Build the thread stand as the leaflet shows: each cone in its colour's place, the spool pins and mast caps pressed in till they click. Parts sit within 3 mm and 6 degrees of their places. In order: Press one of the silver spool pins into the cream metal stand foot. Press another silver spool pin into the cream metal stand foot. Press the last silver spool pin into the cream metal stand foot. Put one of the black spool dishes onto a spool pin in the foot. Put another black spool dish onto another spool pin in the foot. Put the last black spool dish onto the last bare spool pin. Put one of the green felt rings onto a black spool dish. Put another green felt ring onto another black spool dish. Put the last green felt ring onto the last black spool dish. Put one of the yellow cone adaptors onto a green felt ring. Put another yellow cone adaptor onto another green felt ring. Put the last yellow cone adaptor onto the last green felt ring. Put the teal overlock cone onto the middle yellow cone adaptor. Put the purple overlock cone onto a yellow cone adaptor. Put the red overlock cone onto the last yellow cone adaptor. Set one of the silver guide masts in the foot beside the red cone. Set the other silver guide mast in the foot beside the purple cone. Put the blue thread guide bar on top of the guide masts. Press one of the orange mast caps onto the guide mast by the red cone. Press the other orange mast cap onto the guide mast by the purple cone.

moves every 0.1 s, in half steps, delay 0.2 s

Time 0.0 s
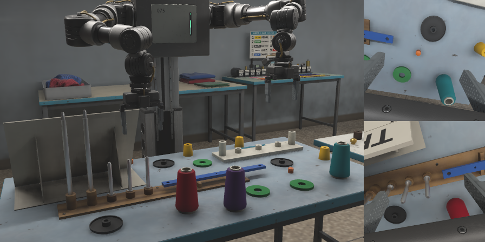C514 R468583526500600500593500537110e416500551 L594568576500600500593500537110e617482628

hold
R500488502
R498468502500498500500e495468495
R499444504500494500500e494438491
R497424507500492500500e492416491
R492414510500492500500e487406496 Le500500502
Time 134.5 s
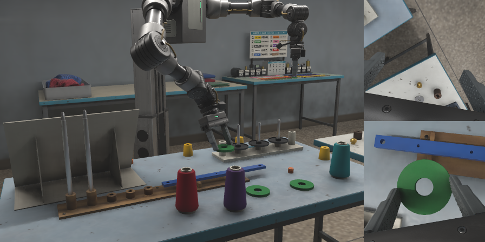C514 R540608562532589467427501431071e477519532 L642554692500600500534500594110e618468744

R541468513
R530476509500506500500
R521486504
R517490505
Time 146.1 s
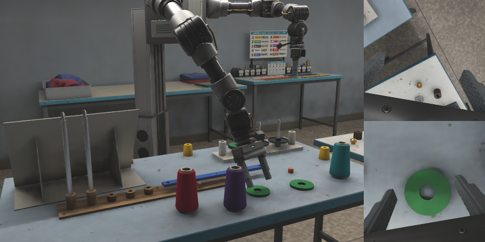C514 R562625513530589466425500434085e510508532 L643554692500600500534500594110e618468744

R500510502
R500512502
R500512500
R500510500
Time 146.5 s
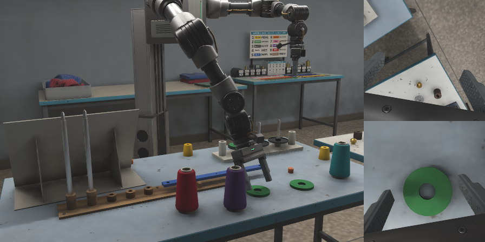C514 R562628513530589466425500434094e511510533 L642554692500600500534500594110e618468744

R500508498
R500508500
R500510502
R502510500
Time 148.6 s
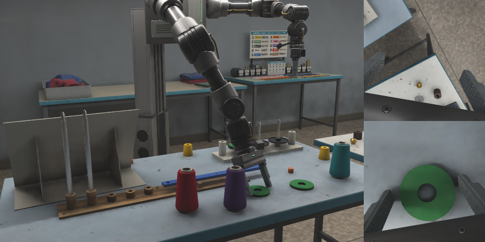C514 R563632513530589466425500434094e512514536 L643554692500600500534500594110e618468744

hold
hold
R500500500500500500496
hold
hold
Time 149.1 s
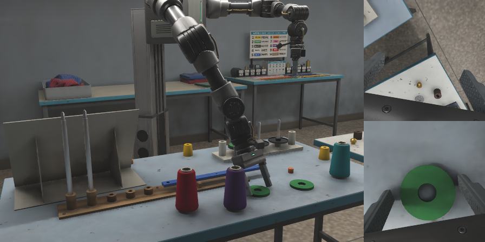C514 R563632513530589466425500434094e512513535 L643554692500600500534500594110e618468744

R500500500500500500496
hold
R498498500500500500496
hold
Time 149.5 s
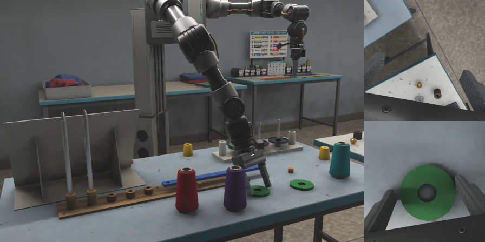C514 R563632513530589466425500434086e512513535 L643554692500600500534500594110e618468744

R500500500500500500496
hold
R500500500500500500496
hold
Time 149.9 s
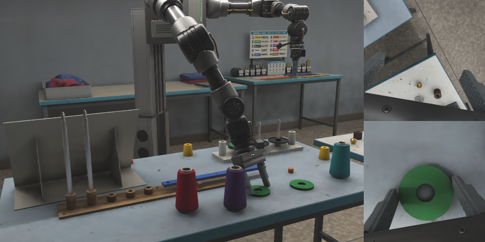C514 R563632513530589466425500434078e512513535 L642554692500600500534500594110e618468744

R500500500500500500496
hold
R500500500500500498496
hold
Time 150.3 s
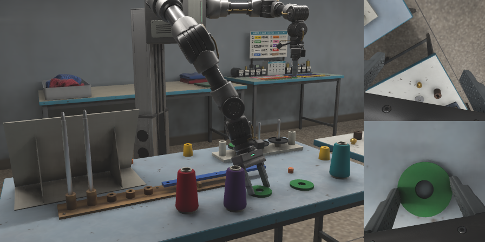C514 R562632513530589466425500434072e512513535 L642554692500600500534500594110e618468744

R500500500500500500496
hold
hold
R500494500
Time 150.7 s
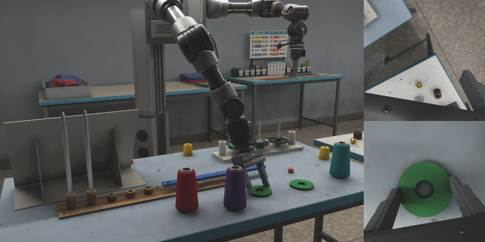C514 R563632513530589466425500434071e512513535 L642554692500600500534500594110e618468744

R498486502
R498482502
R500482502
R502472500
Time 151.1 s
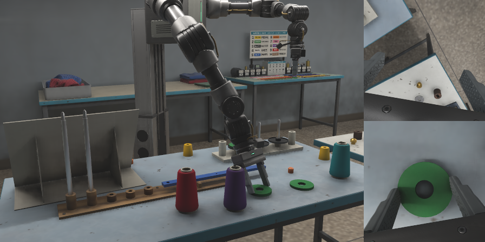C514 R562630514530589466425500434071e511511534 L643554692500600500534500594110e618468744

R502456498
R502434502
R503416506
R506412523
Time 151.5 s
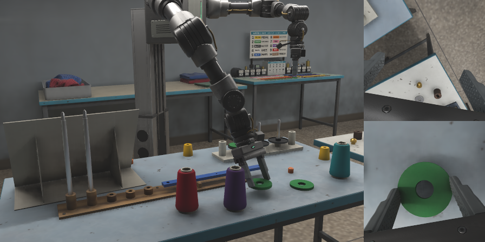C514 R563622513530589466425500434071e508504529 L643554692500600500534500594110e618468744

R509420543500502500500e495450481
R517440562500506500500
R523458577500508502500
R528470591500506502500
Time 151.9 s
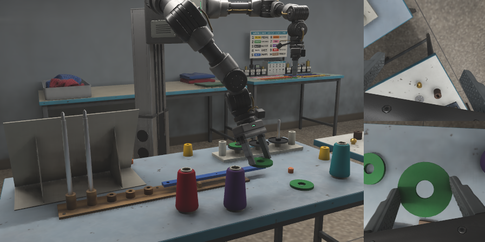C514 R564604520530589465424501435071e506493524 L642554692500600500534500594110e618468744

R529476595500506502500
R525476595500508500500
R522474594500508500500e574510538
R524476591500506502500
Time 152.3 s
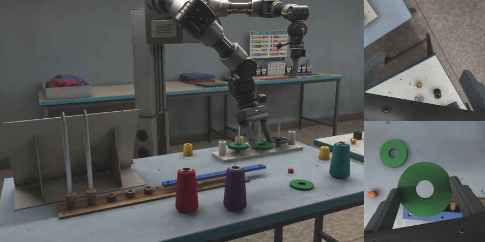C514 R570597542528589464420501440071e517495529 L643554692500600500534500594110e618468744

R526478589500506502500
R527482585498508500500
R526482583498508500500e589502568
R527480585500508500500e601476578
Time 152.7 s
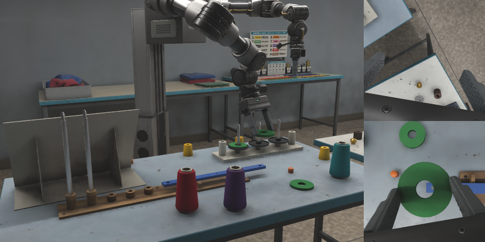C514 R576592561526589463417501444071e533498539 L643554692500600500534500594110e618468744

R526478589500506502500e605460589
R518482590500506502500e598458599
R514488593e590458610
R510494594e579462616
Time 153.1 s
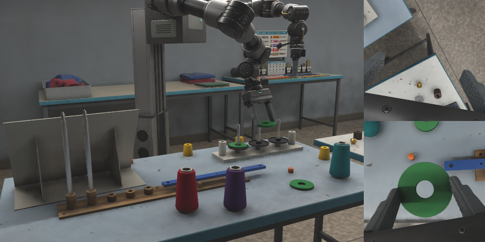C514 R580588577525589462415501447071e554491557 L643554692500600500534500594110e618468744

R506498594e565472619
R502500593e550480615
R502502591e535494606
R499510589e523510598
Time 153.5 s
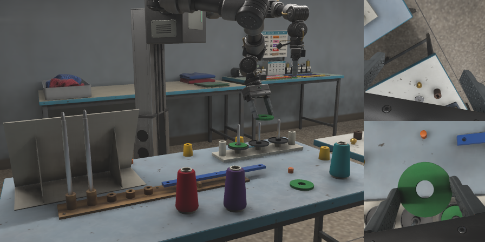C514 R582587597524589461415501448071e568485582 L643555692500600500534500594110e618468744

R499520585500500500500e516520591
R499532555e505528562
R497538521
R498526500
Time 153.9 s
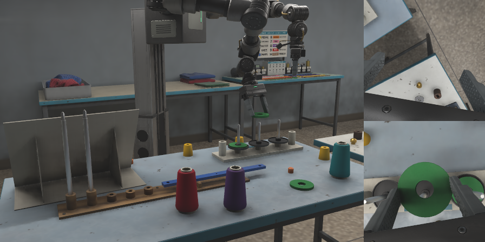C514 R583590616524589461414500448071e572488600 L643554692500600500534500594110e618468744

hold
hold
hold
hold
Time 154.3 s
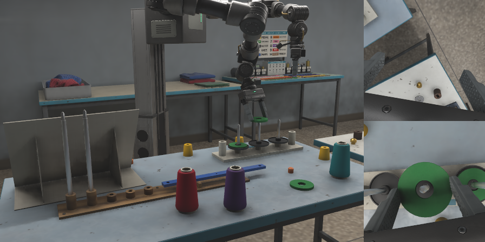C514 R582595616524589461414500448071e571491601 L643554692500600500534500594110e618468744

hold
R500500500
hold
hold
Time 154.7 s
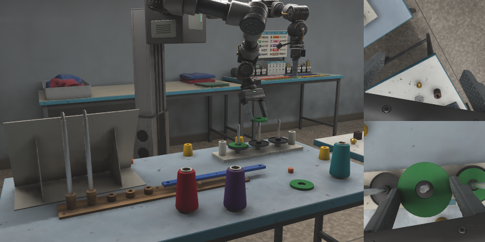C514 R582595617524589461414500448071e571491601 L643554692500600500534500594110e618468744

R503504504
R505510505
R505516505
R503520504
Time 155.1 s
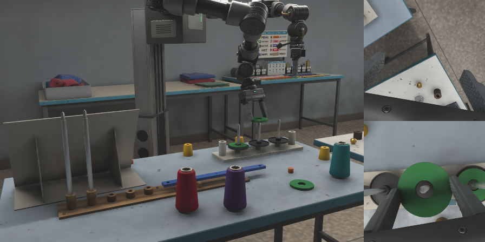C514 R583595617524589461415500448071e571492601 L642554692500600500534500594110e618468744

R501526504
R500534502
R500540498e487538498
R497544496e482548489
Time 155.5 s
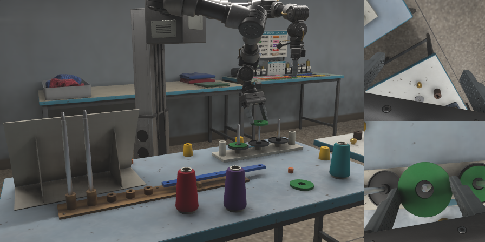C514 R583600618524589461414500448071e570496603 L643554692500600500534500594110e618468744

R500544498e478550488
R500542500e478548490
R500534500e481540493
R498528500e485532496
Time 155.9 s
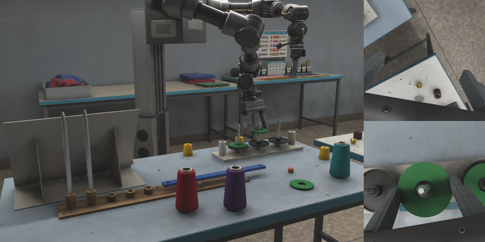C514 R583610618524589461414500448071e566506601 L643554692500600500534500594110e618468744

R498520502e487522496
R500514500e489518496
Re493510497
R500502498
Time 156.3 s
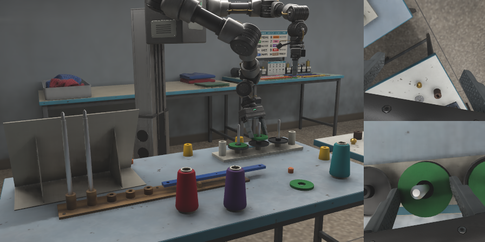C514 R583616618524589461414500448071e563512600 L643554692500600500534500594110e618468744

hold
hold
hold
hold
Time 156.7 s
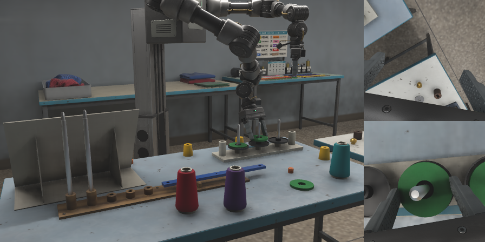C514 R583616617524589461414500448071e562512600 L643554692500600500534500594110e618468744

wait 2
R500502500
hold
R498504500
R498504500
R500504500
R500504500
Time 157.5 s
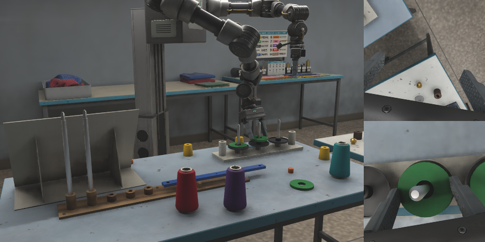C514 R583617617524589461414500448071e562513600 L643554692500600500534500594110e618468744

R498506500
R498506500
R500504500
R500504500
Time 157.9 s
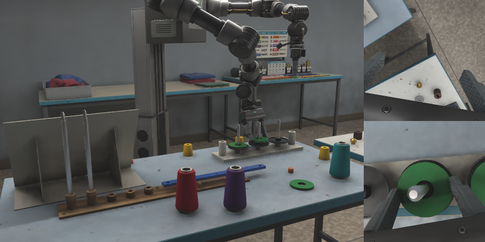C514 R583618617524589461415500448071e562514600 L643554692500600500534500594110e618468744

R500506500
R500506500
R502504498
R502504498e493512493
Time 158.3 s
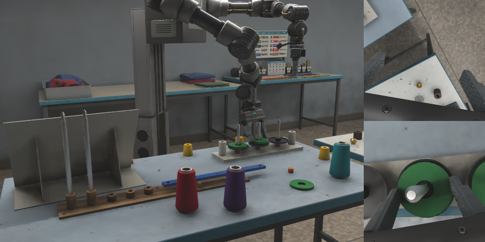C514 R583619617524589461414500448071e561514601 L643554692500600500534500594110e618468744

R500504500e490516492
Re493512495
hold
hold
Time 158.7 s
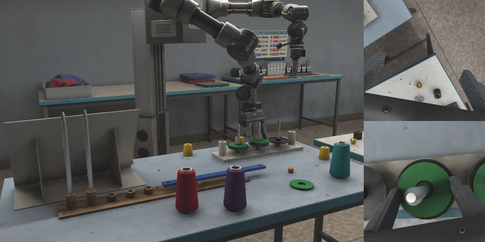C514 R583620617524589461414500448071e560517599 L643554692500600500534500594110e618468744

hold
R500500500500500500514
hold
hold
R498500500
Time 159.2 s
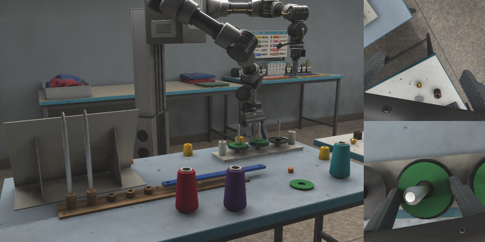C514 R583620617524589461414500448081e560517599 L643554692500600500534500594110e618468744

hold
hold
hold
R500478500
R502452502
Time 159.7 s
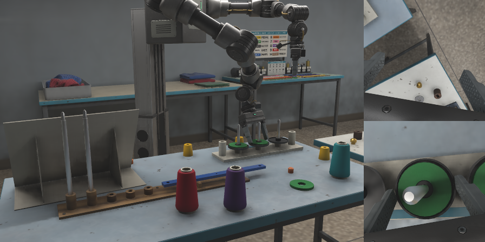C514 R583620617524589461414500448085e560517599 L643554692500600500534500594110e618468744

R502424502
R500404502e538426495
R502396500e548394510
R505402493e545384515
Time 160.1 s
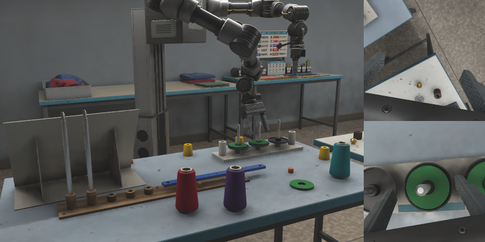C514 R583605618524589462415501448085e565507597 L643554692500600500534500594110e618468744

R508424466498498502500e532392495
R511452433498492502500e511420456
R513480410500490502500e490456420
R515500400500488500500e477484401
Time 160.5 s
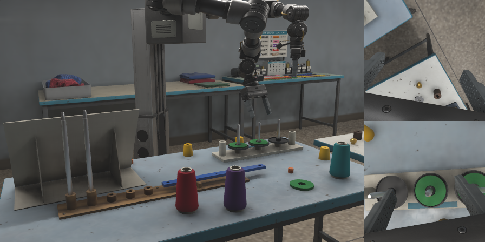C514 R585588611525589462416500445085e571485594 L643554693500600500534500594110e618468744

R519508397500488500500e462502389
R519506399500488500500e446516377
R517502400500488500500e434516379
R517502398500488500500e428512387
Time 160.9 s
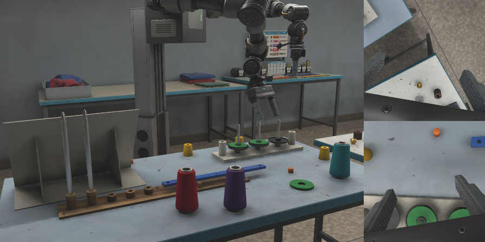C514 R589589589528589464421500438085e563485570 L643554692500600500534500594110e618468744

R520502395500488500500e433498404
R520504395500486500500e440492421
R523504399500486498500e442492433
R524508404502486498500e439502442
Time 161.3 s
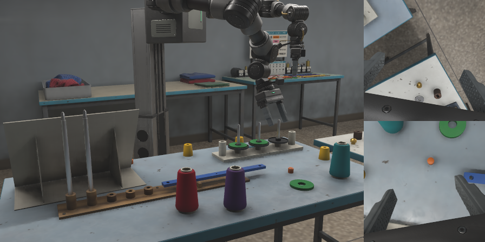C514 R594590567531589467427499431085e549485550 L642554692500600500534500594110e618468744

R524514406502486500500e443512453
R524522404500486500500
R521532409500488498500
R518544414e478534492
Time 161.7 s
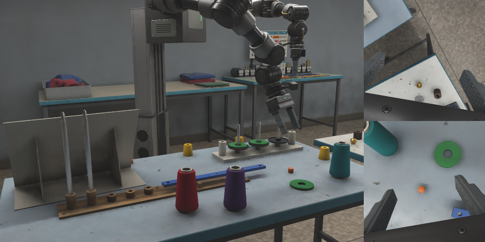C514 R599594543534589470435500424085e538487540 L642554692500600500534500594110e618468744

R515566424500498500500e485558509
R512584439
R506596454
R501596469
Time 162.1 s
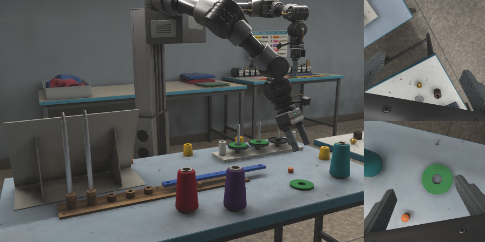C514 R602606528535589471437500423085e536498542 L643554692500600500534500594110e618468744

R498580486
R498558498
R499530506
R499512506
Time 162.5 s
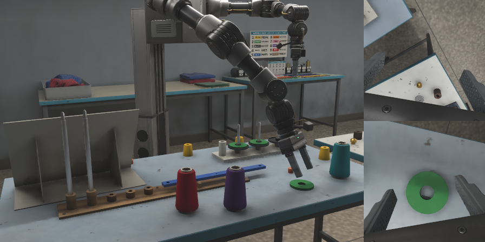C514 R602623523535589471437500422085e538513552 L643554692500600500534500594110e618468744

hold
hold
hold
hold
R500500502500500500509
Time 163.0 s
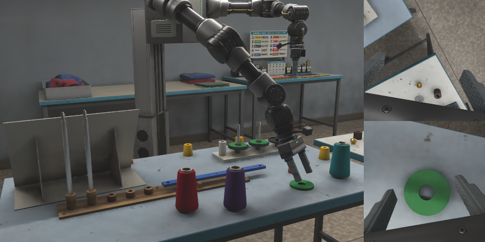C514 R602625524535589471437500422085e538515554 L643554692500600500534500594110e618468744

R498504502
R498508502
R500510502
R502508502
R500508502
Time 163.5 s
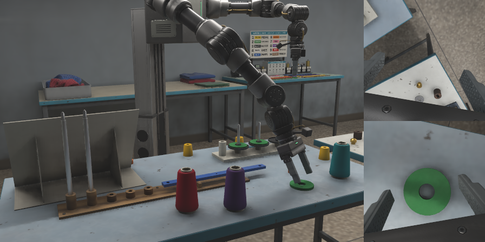C514 R602626524535589471437500422094e538516555 L642554692500600500534500594110e618468744

R500510502
R498512502
R498512500
R500510500
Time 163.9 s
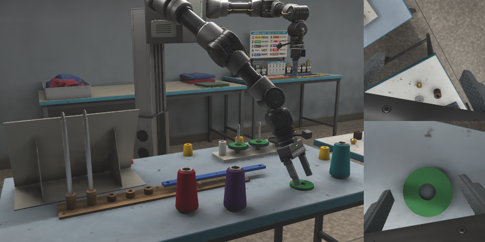C514 R602628525535589471437500422094e538519558 L643554692500600500534500594110e618468744

R502510500
R500510500
R500508502
R500504500
